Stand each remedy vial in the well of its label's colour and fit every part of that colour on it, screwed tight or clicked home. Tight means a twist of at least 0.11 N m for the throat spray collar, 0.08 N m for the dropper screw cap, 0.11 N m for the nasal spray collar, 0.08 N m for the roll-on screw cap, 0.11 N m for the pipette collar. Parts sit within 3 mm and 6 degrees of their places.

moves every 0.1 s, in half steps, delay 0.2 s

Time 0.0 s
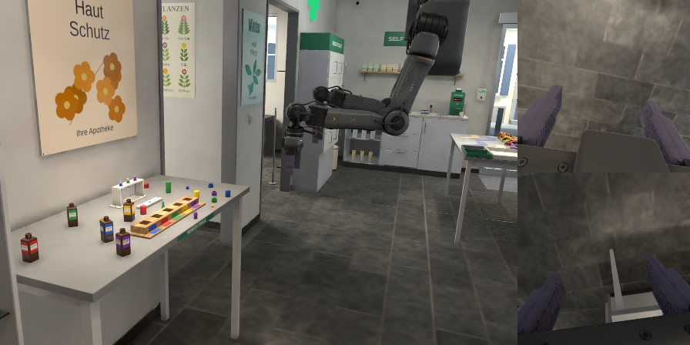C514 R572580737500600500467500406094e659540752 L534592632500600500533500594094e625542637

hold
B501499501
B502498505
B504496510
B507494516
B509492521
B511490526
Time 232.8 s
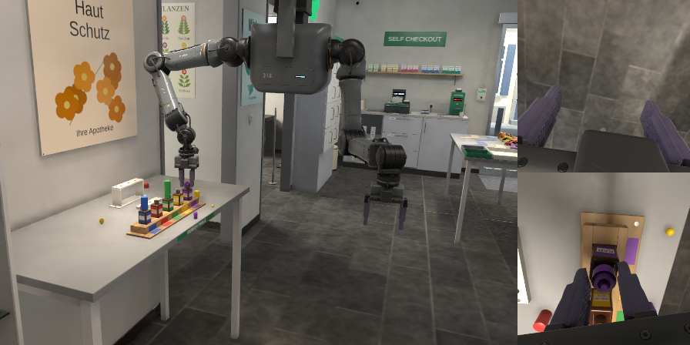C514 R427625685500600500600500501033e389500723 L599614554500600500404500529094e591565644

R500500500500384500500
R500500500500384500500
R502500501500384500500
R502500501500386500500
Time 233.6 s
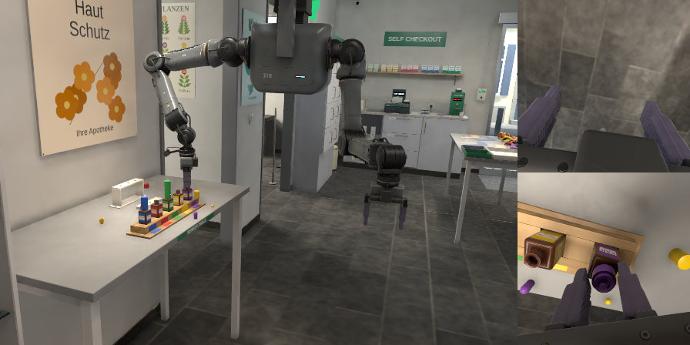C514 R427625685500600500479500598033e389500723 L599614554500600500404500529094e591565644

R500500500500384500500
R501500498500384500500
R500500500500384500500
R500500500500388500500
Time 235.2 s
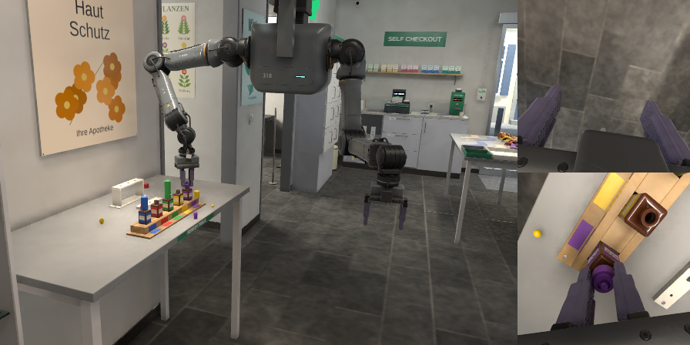C514 R427625685500600500404500472025e389500723 L599614554500600500404500529094e591565644

R500500500500614500500
R500500500500614500500
R500500500500614500500
R500500500500614500500
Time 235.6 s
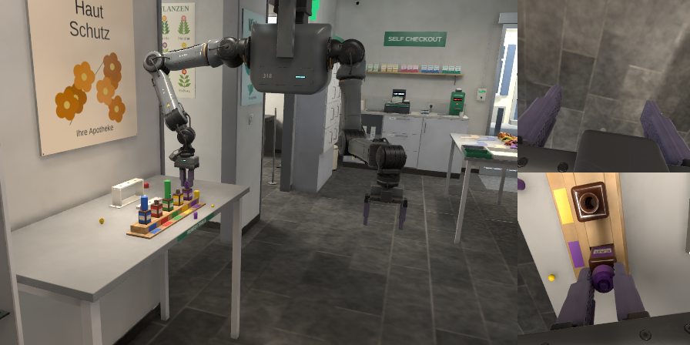C514 R427625685500600500415500552025e389499722 L599614554500600500404500529094e591565644

R500500500500614500500
R501500498500614500500
R501500498500614500500
R501500498500614500500
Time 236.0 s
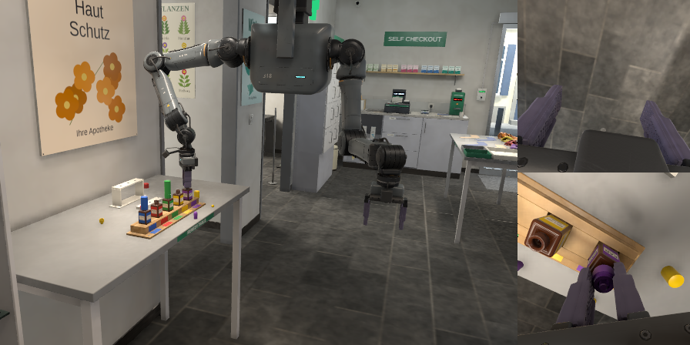C514 R427625685500600500475500597025e389499722 L599614554500600500404500529094e591565644

R500500500500614500500
R500500500500616500500
R501500498500616500500
R501500498500614500500
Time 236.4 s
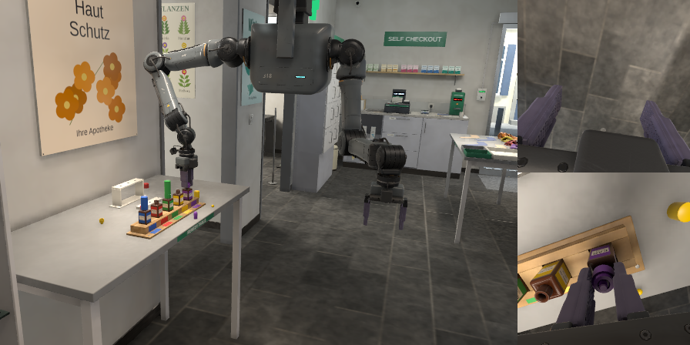C514 R427625685500600500558499582025e389500723 L599614554500600500404500529094e591565644

R500500500499614502500
R498500499500614500500
R498500499500614500500
R498500499500614500500
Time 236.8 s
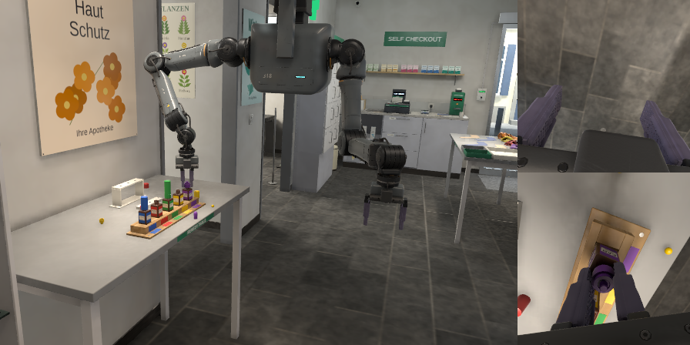C514 R427625685500600500600500508025e389500723 L599614554500600500404500529094e591565644

R500500500499614502500
R500500500499610502500
R498500499500600500500
R498500499500576500500
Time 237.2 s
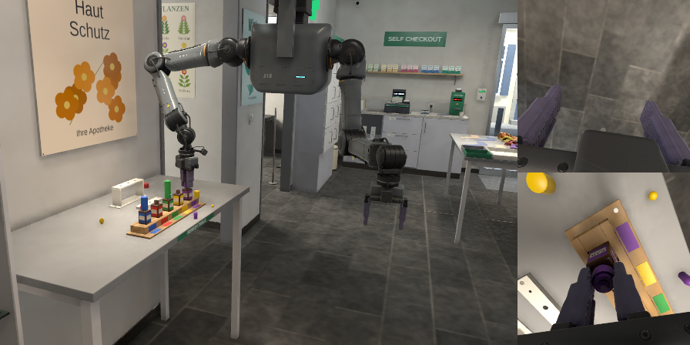C514 R427625685500600500562500422025e389500723 L599614554500600500404500529094e591565644

R498498499500538500500
hold
R500500500500502500500
R500500500
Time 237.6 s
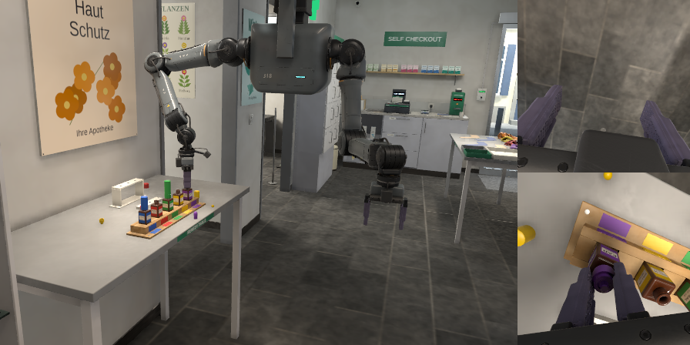C514 R427625685501600500522500403025e389500724 L599614554500600500404500529094e591565644

hold
R500498500499500502515
R500498500500500500508
hold
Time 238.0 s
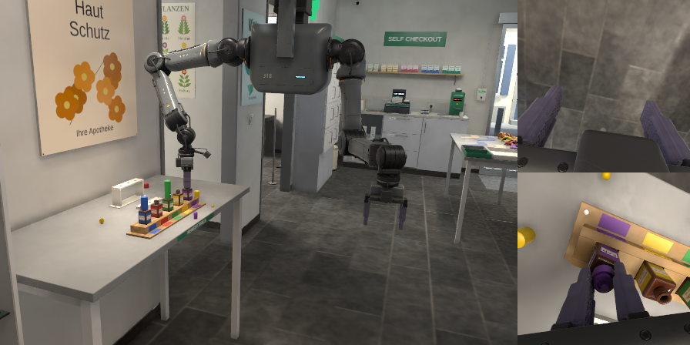C514 R427625685501600500521500402025e389500724 L599614554500600500404500529094e591565644

hold
R500500500
hold
R500500500500486500500
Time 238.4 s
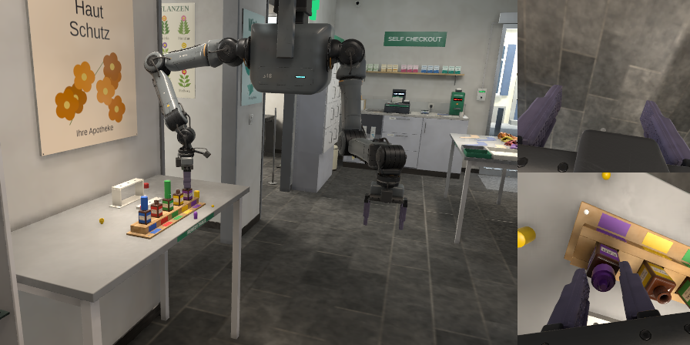C514 R427625685501600500521500402035e389500724 L599614554500600500404500529094e591565644

R500500500500452500500
R500500500500420500500
R500500500500400500500
R500500500500390500500e498498493
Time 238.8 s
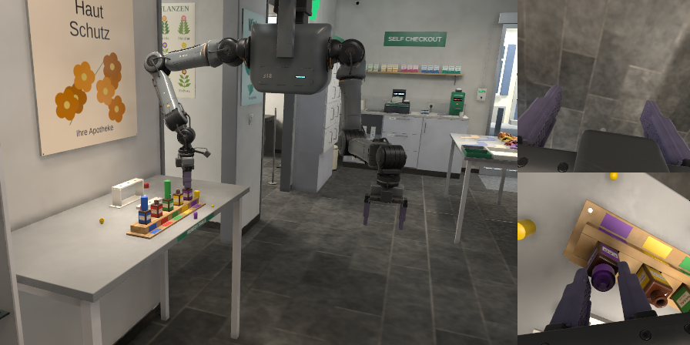C514 R427625685501600500537500407033e389500724 L599614554500600500404500529094e591565644

R500500500500386500500
R499500498498386499500
R501500502500386500500
R499500502499386502500
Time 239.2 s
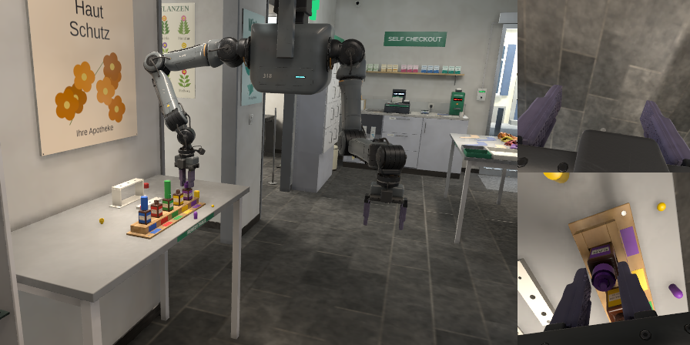C514 R427625685500600500593500463033e389500723 L599614554500600500404500529094e591565644

R500500500500386500500
R500500500500386500500
R501500498500386500500
R500500500500386500500
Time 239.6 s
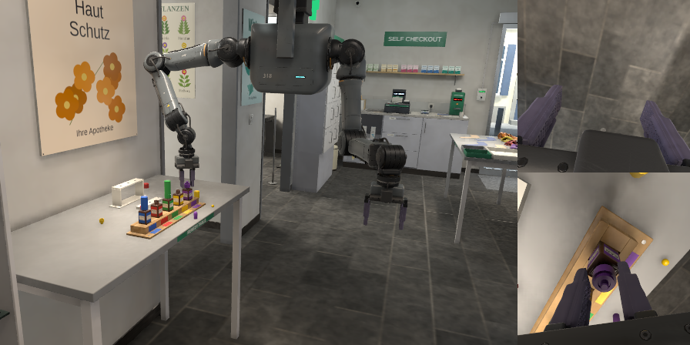C514 R427625685500600500588500547033e389500723 L599614554500600500404500529094e591565644

R500500500500384500500
R500500500500386500500
R500500500500386500500
R500500500498386499500
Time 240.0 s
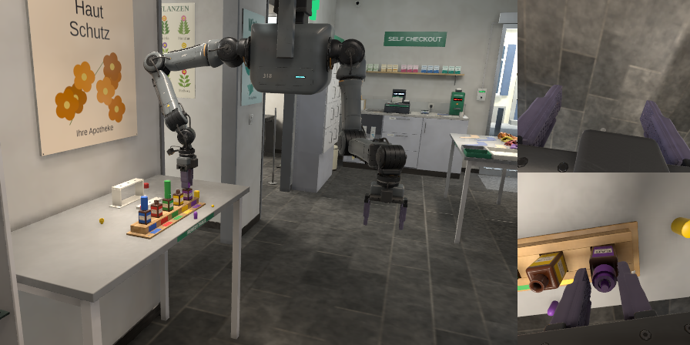C514 R427625685500600500520500598033e389500723 L599614554500600500404500529094e591565644

R500500500498386499500
R499500502500386500500
R500500500500386500500
R500500500500386500500
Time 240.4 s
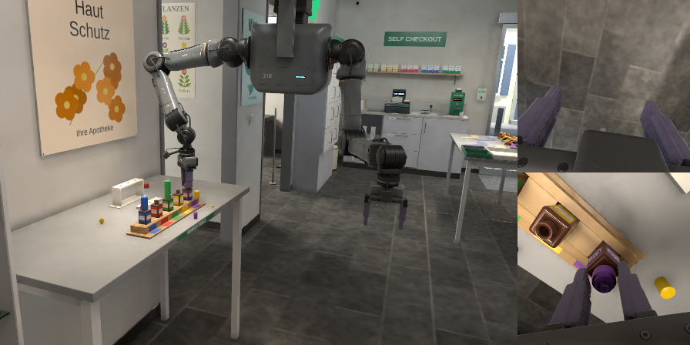C514 R427625685500600500438500578033e389500723 L599614554500600500404500529094e591565644

R500500500500384500500
R500500500500390500500
R500500500500402500500
R500500500500424500467
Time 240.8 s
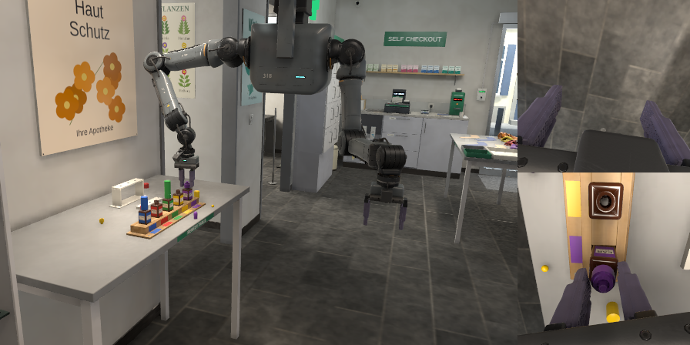C514 R427625685500600500400500492033e389500722 L599614554500600500404500529094e591565644

R500500500500460500500
hold
hold
hold
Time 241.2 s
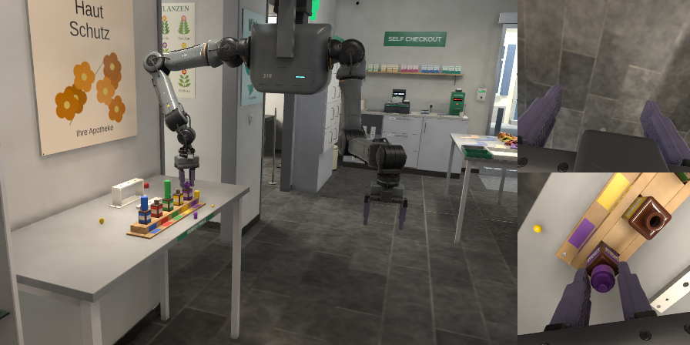C514 R427625685500600500414500449033e389500722 L599614554500600500404500529094e591565644

hold
R500500500500514500500
R500500500500548500500
R500500500500580500500
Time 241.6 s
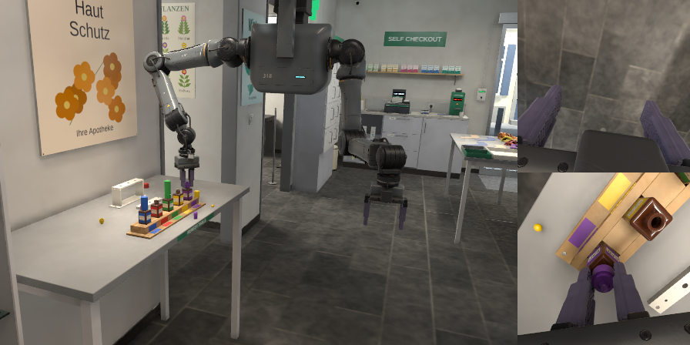C514 R427625685500600500414500449025e389500722 L599614554500600500404500529094e591565644

R500500500500600500500e499498496
R500500500500610500500
R500500500500614500500
R500500500500614500500
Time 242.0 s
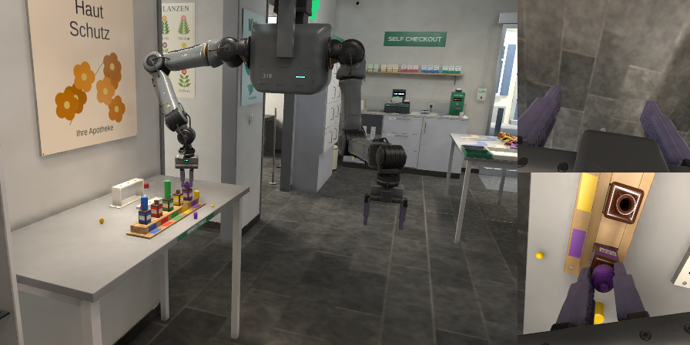C514 R427625685500600500400500501025e389500722 L599614554500600500404500529094e591565644

R500500500500614500500
R500500500500614500500
R501500498500614500500
R501500498500614500500
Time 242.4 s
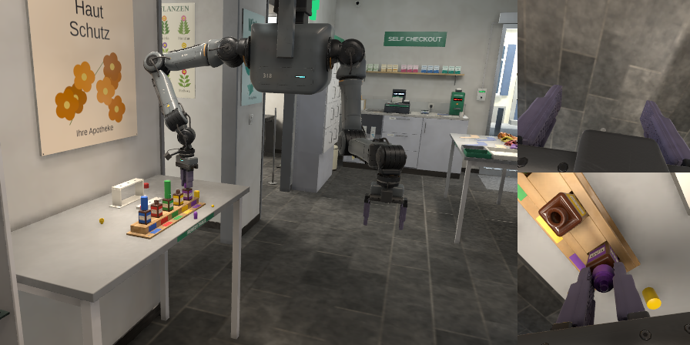C514 R427625685500600500436500577025e389500722 L599615554500600500404500529094e591565644

R501500498500614500500
R500500500500616500500
R500500500500616500500
R500500500500614500500
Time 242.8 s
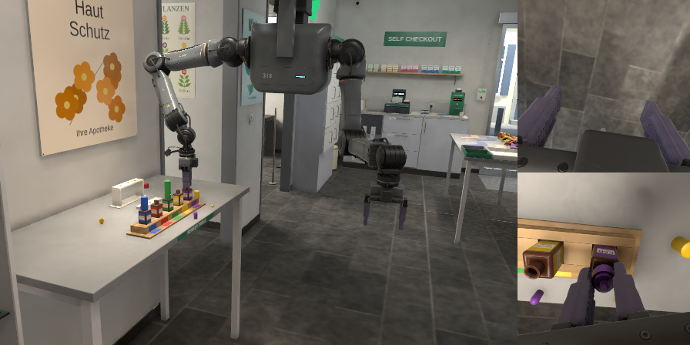C514 R427625685500600500518500598025e389500723 L599614554500600500404500529094e591565644

R498500499500614500500
R498500499500614500500
R500500500499614502500
R500500500499616502500
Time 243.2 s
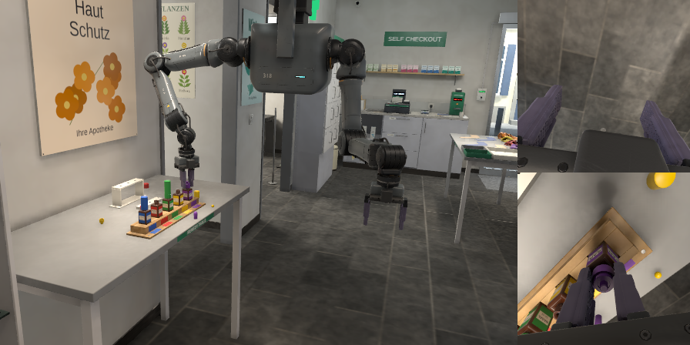C514 R427625685501600500587499549025e389500723 L599614554500600500404500529094e591565644

R498500499500616500500
R498500499500614500500
R498500499500614500500e498496493
R500500500500610500500
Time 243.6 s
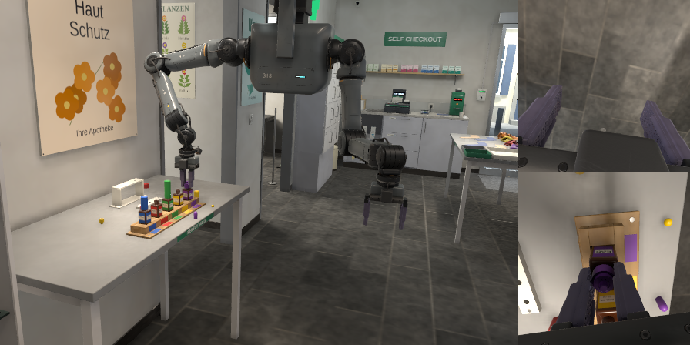C514 R427625685500600500593500464025e389500723 L599614554500600500404500529094e591565644

R498500499500598500500
R500500500500576500500
R500500500500540500500
hold
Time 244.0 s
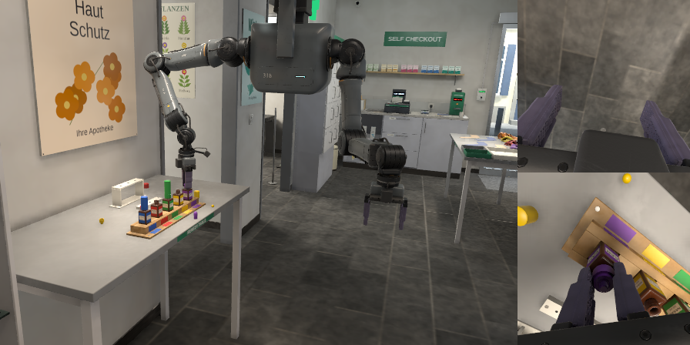C514 R427625685500600500532500405025e389500723 L599614554500600500404500529094e591565644

hold
R500500500500500500514
R500500500500500500508
hold
hold
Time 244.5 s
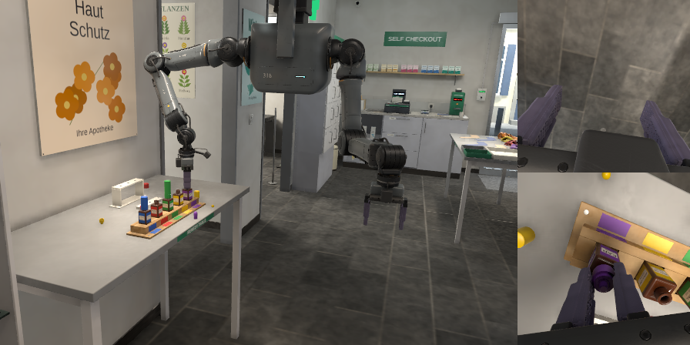C514 R427625685500600500521500402025e389500723 L599614554500600500404500529094e591565644

hold
hold
R500500500500498500500
R500500500500472500500
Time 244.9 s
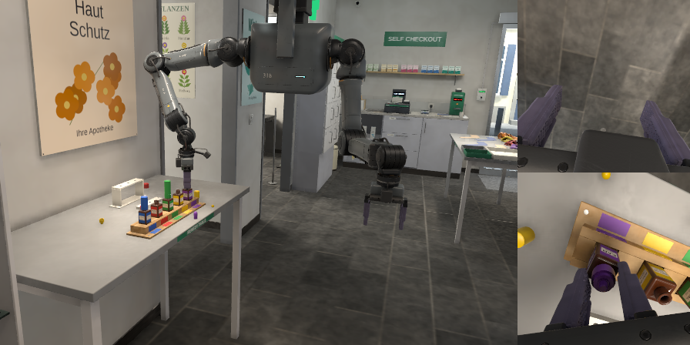C514 R427625685500600500521500402033e389500723 L599614554500600500404500529094e591565644

R500500500500438500500
R500500500500410500500
R500500500500396500500
R500500500500392500500
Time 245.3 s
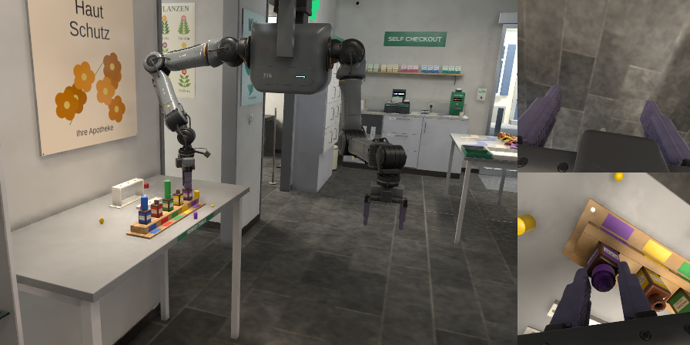C514 R427625685500600500543500410033e389500723 L599614554500600500404500529094e591565644

R500500500500390500500
R500500500500390500500
R500500500500390500500
R500498500500388500500
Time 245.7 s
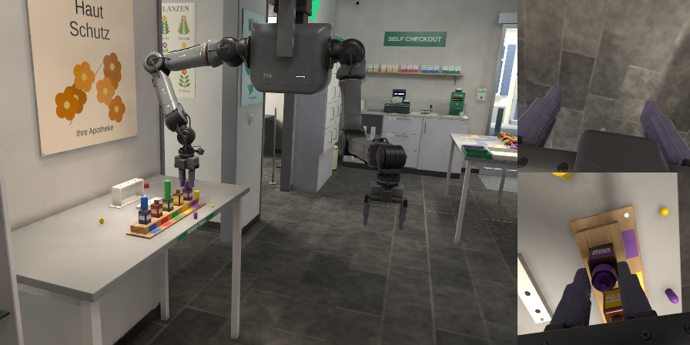C514 R427625685501600500598499480033e389500723 L599614554500600500404500529094e591565644

R500498500500388500500
R500500500500390500500
R500500500498390499500
R500500500498390499500
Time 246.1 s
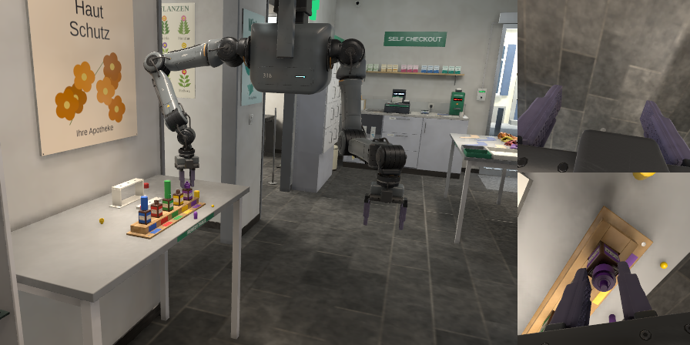C514 R427625685500600500586499552033e389500722 L599614554500600500404500529094e591565644

R500500500499390502500
R501500498499390502500
R500500500500390500500
R498500499500390500500
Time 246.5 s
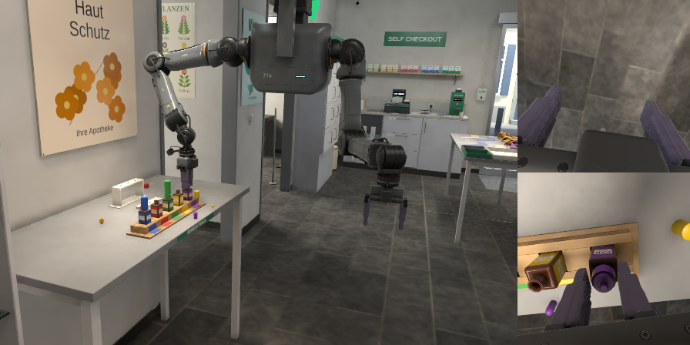C514 R427625685500600500508500600033e389500722 L599614554500600500404500529094e591565644

R498500499500388500500
R500500500500388500500
R501500502500390500500
R502500501500390500500
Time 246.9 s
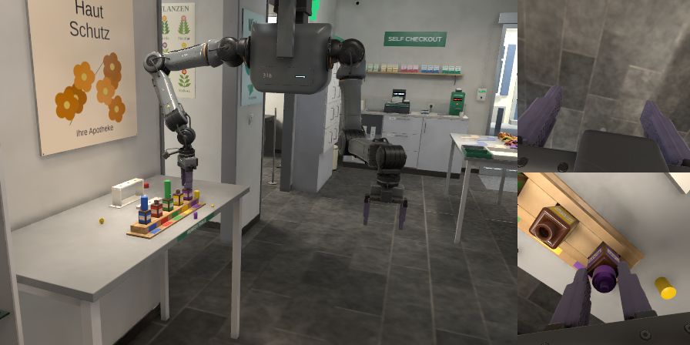C514 R426625685500600500439500579033e389500722 L599614554500600500404500529094e591565644

R500500500500390500500
R500500500500390500500
R500500500500390500500
R500500500500398500500
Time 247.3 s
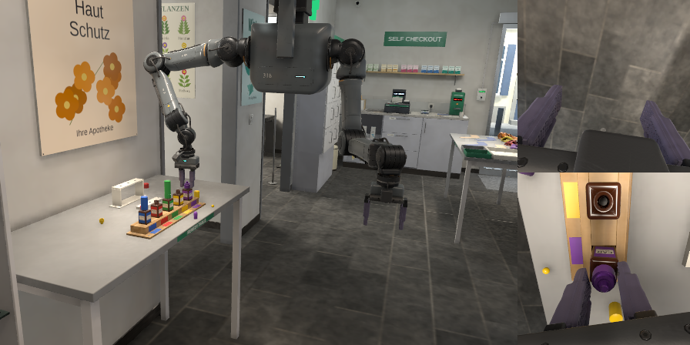C514 R427625685500600500400500496033e389500722 L599614554500600500404500529094e591565644

R500500500500412500494
R498500499500444500500
hold
hold
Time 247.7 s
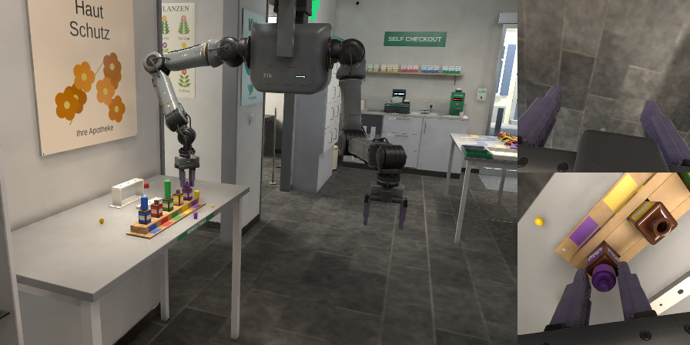C514 R427625685500600500423500436033e389500722 L599614554500600500404500529094e591565644

R500500500500500500500
R500500500500500500494
hold
R500500500500500500494
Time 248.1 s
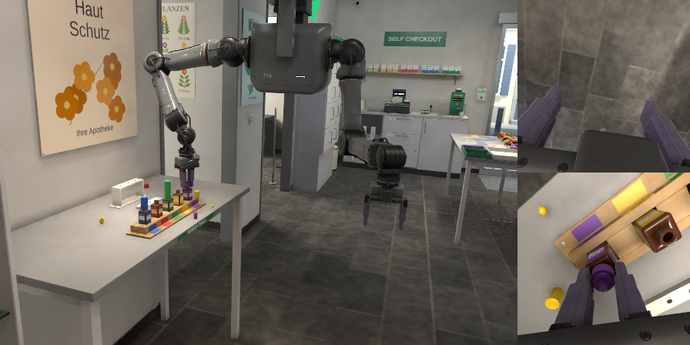C514 R426625685500600500430500429024e389500722 L599614554500600500404500529094e591565644

R500500500500502500500
R500500500500530500500
R500500500500564500500
R501500498500590500500
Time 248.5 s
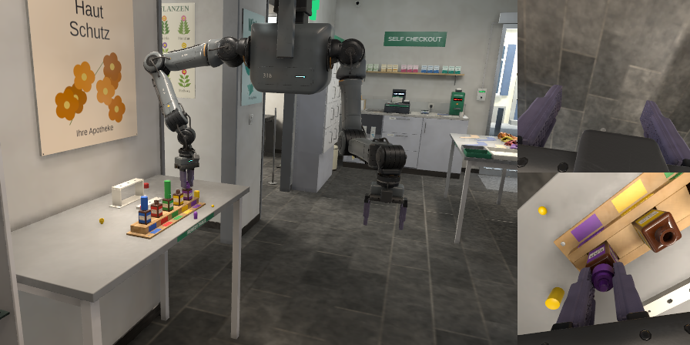C514 R426625685500600500427500432024e389500722 L599614554500600500404500529094e591565644

R501500498500608500500e497498495
R500500500498614499500
R501500498498614499500
R500500500500614500500
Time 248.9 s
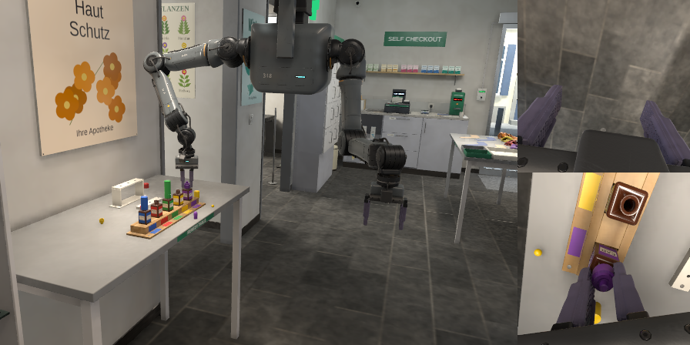C514 R427625685500600500400500496024e389500722 L599615554500600500404500529094e591565644

R501500498500614500500
R501500498500614500500
R501500498500616500500
R501500498500616500500
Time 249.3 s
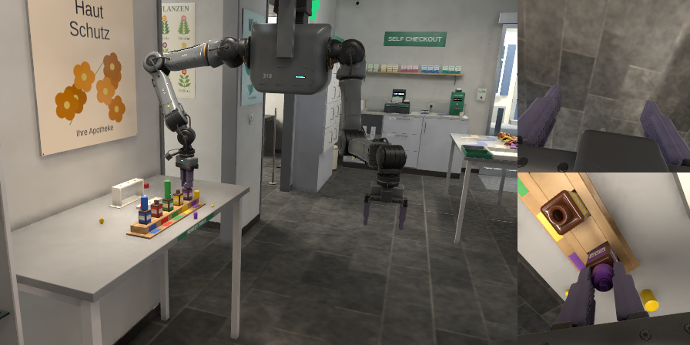C514 R427625685500600500433500574024e389500722 L599614554500600500404500529094e591565644

R500500500500614500500
R500500500500614500500
R500500500500616500500
R500500500499614502500
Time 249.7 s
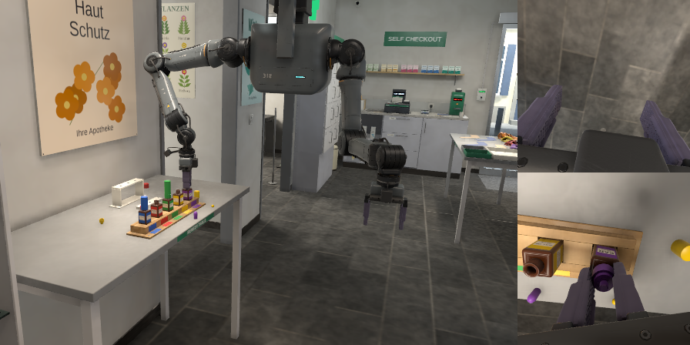C514 R427626685500600500514500599024e389500722 L599614554500600500404500529094e591565644

R498500499500614500500
R498500499500614500500
R498500499500616500500
R500500500500618500504
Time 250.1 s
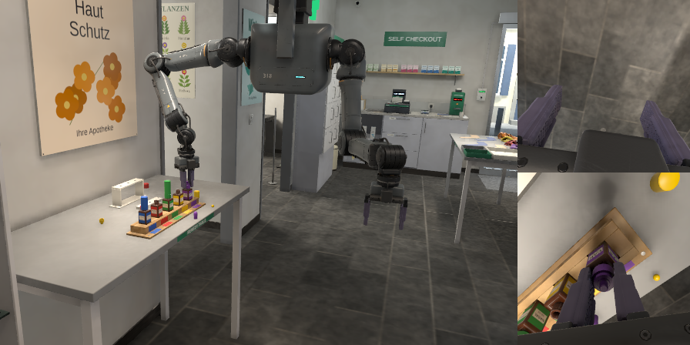C514 R427626685500600500590500544025e389500723 L599614554500600500404500529094e591565644

R500500500500618500500
R500500500500616500504
R498500499500616500504
R500500500500606500500
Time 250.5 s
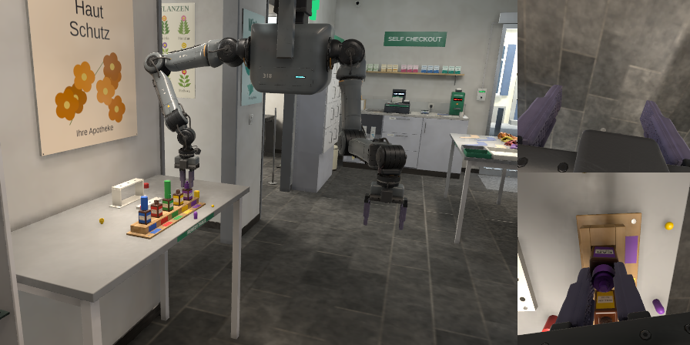C514 R427626685500600500591500459026e389500723 L599614554500600500404500529094e591565644

R500500500500592500514
R500500500500560500510
R500500500500524500500
hold
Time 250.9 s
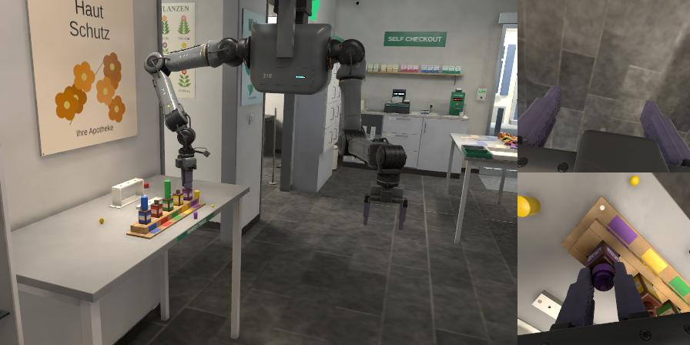C514 R427626685500600500547500412038e390500724 L599614554500600500404500529094e591565644

hold
hold
R500490500
R500478500500500500495
R500460500500498500500
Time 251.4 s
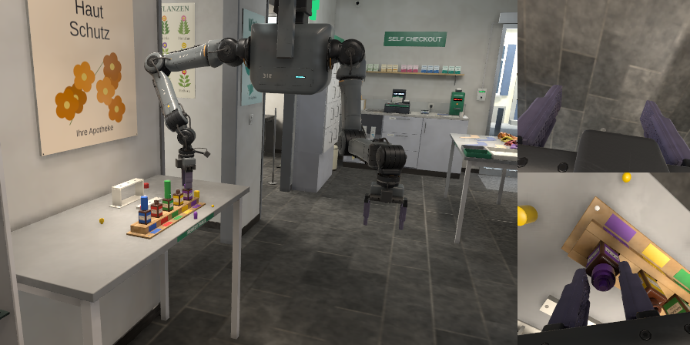C514 R427626685500600500546500411035e390500724 L599614554500600500404500529094e591565644

R501450498500496500500
R503458488500496500500
R510478474500496500500
R520504452500494500500
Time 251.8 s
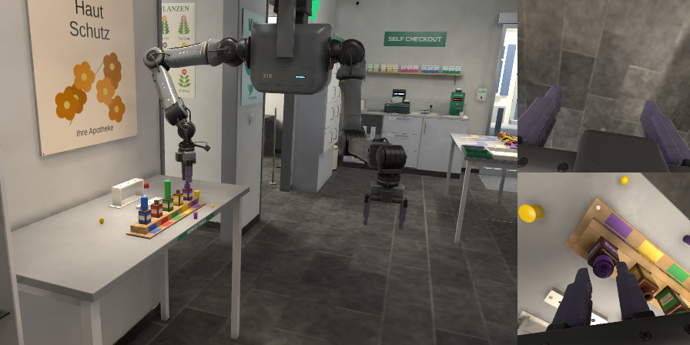C514 R427618685500600500547500412030e389494724 L599614554500600500404500529094e591565644

R527526435501492498500e505570462
R530538423500490500500e510582445
R530544417502488501500e518590439
R532548420502488501500
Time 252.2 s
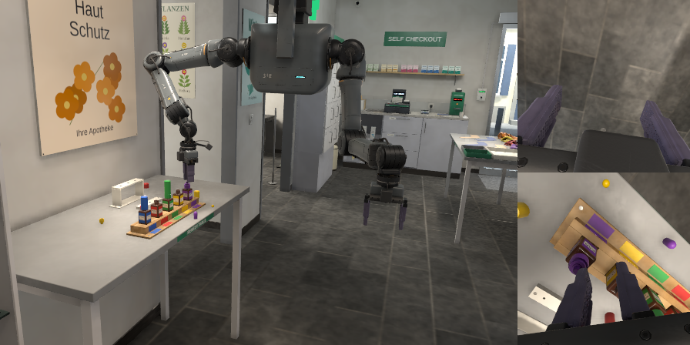C514 R431617675501600500551499414030e389502720 L599614554500600500404500529094e591565644

R531548422500490500500
R528546431500492500500
R522542444500494500500
R514534465
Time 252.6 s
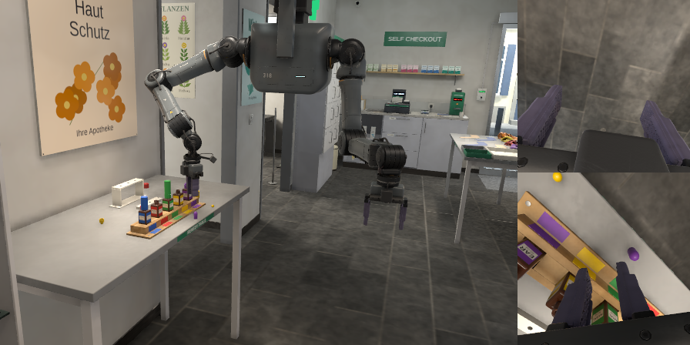C514 R437628657501600500558500419030e394521707 L599614554500600500404500529094e591565644

R505522483
R500510494
hold
hold
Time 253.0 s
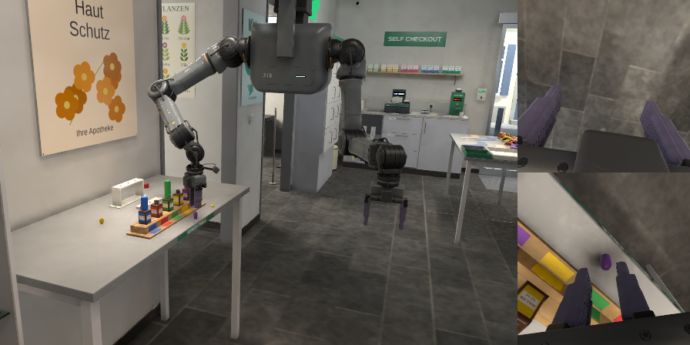C514 R441635649501600501560500420030e399529699 L599614554500600500404500529094e591565644

R499500502
hold
hold
R500512500
R502526501
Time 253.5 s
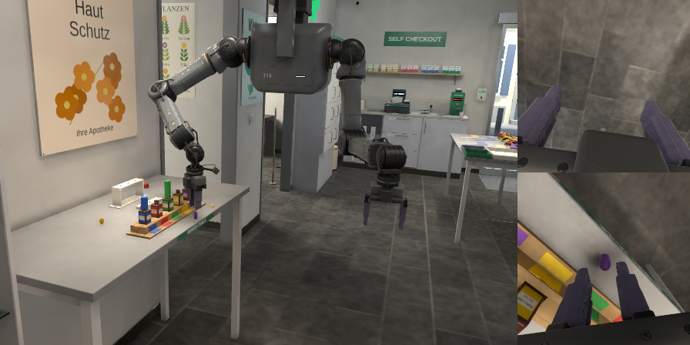C514 R441636649501600500560500420030e399529700 L599614554500600500404500529094e591565644

R504540499
R502550501
R502540501
R502522501
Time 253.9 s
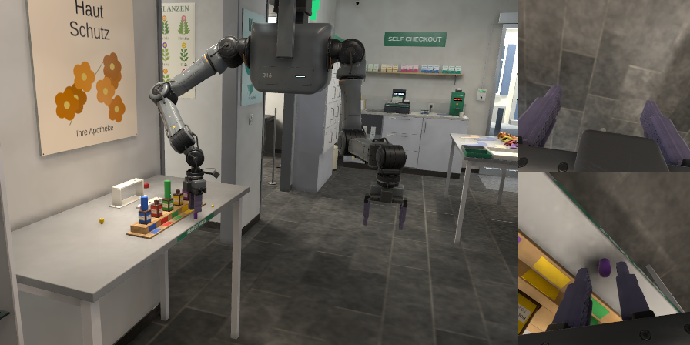C514 R441641648501600500560500420030e401532699 L599614554500600500404500529094e591565644

R500510500498500501500
hold
hold
R501498498500500500470
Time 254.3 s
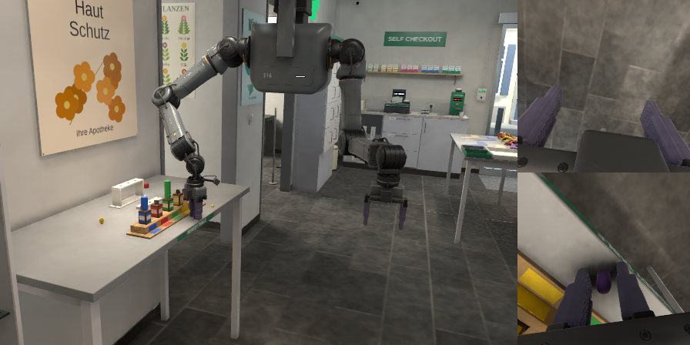C514 R441647648500600500560500420030e403534699 L599614554500600500404500529094e591565644

hold
hold
hold
hold
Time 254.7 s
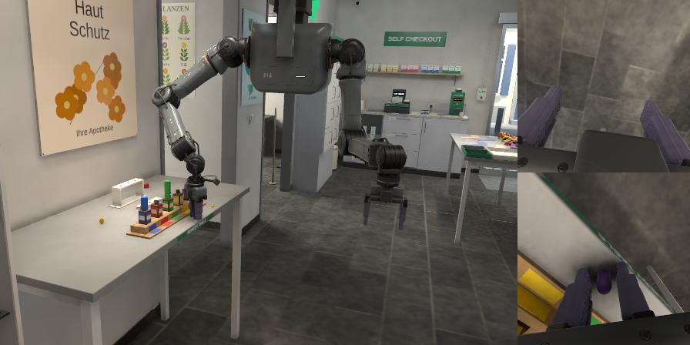C514 R441647648500600500560500420030e403534699 L599614554500600500404500529094e591565644

hold
hold
hold
hold
